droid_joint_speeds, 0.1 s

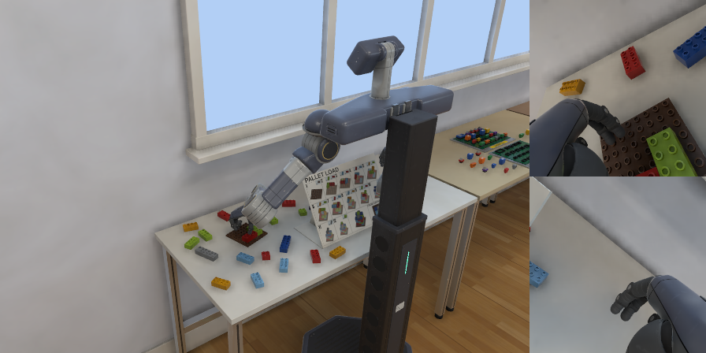R joints 29 7 40 112 30 -101 -59, 300 -441 943, 0 0 -100, 100 0 0, 52, tips 14 14 124, 24 81 125, 6 80 125, -10 40 66, -21 39 59. L joints 84 53 -124 97 9 -52 73, 423 310 818, -2 -1 -100, -94 -35 3, 52, tips 13 -13 124, 24 -80 125, 7 -80 125, -10 -40 66, -21 -39 60. Torso joints 676. Base. Camera -989 1196 1917, 73 -52 -46, -58 -81 -1

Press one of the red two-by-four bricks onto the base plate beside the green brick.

[0.03, 0.00, 0.02, -0.01, 0.02, -0.02, -0.04, 0.46, 0.000, 0.000, 0.000, 0.000, 0.000, 0.000, 0.000, 0.000, 0.000, 0.000, 0.000, 0.000, 0.000, 0.000, 0.000, 0.08, 0.25, 0.11, 0.40, 0.26, -0.22, -0.13, 0.48, 0.000, 0.000, 0.000, 0.000, 0.000, 0.000, 0.000, 0.000, 0.000, 0.000, 0.000, 0.000, 0.000, 0.000, 0.000, 0.002, 0.000, 0.000, 0.00]
